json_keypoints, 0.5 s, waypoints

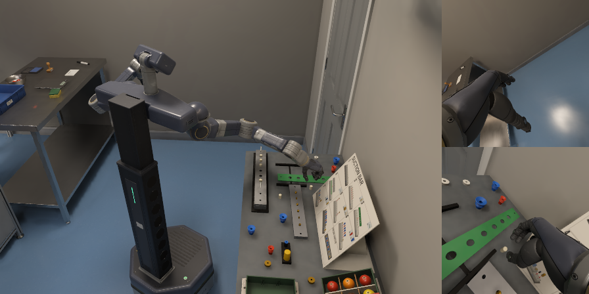R 361 -677 922, 5 -4 -100, 76 -65 6, 28, tips 15 25 124, 24 68 125, 6 68 125, -10 40 66, -21 39 60. L 425 449 1072, 0 0 -100, -82 -57 0, 96, tips 15 12 123, 21 -106 124, 4 -106 125, -13 -107 122, -28 -104 102. Base. Camera -975 -1102 2023, 67 48 -56, 57 -82 -2
{"right": {"points": [354.8, -672.5, 1042.0, 342.3, -661.8, 920.8, 378.8, -693.0, 923.8], "thumb": [15.4, 24.9, 124.5], "index": [23.9, 67.8, 125.2], "middle": [6.2, 68.1, 125.4], "ring": [-10.2, 40.3, 66.2], "little": [-21.2, 39.2, 59.9]}, "left": {"points": [425.3, 449.8, 1192.0, 377.7, 416.2, 1072.2, 473.0, 482.3, 1071.9], "thumb": [15.1, 12.0, 123.1], "index": [21.1, -105.7, 124.2], "middle": [4.0, -106.2, 125.3], "ring": [-12.5, -106.9, 121.5], "little": [-28.1, -104.4, 102.2]}, "base": [0.0, 0.0, 0.000]}

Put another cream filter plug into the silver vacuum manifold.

{"right": {"points": [355.8, -676.1, 992.7, 344.6, -666.3, 871.2, 381.1, -697.7, 874.9], "thumb": [15.2, 24.6, 124.5], "index": [23.8, 67.7, 125.3], "ring": [-10.3, 40.2, 66.1], "little": [-21.6, 39.2, 59.4]}, "left": {"points": [425.6, 450.4, 1191.9, 377.9, 416.8, 1072.1, 473.2, 482.9, 1071.8]}, "base": [0.0, 0.1, 0.000]}
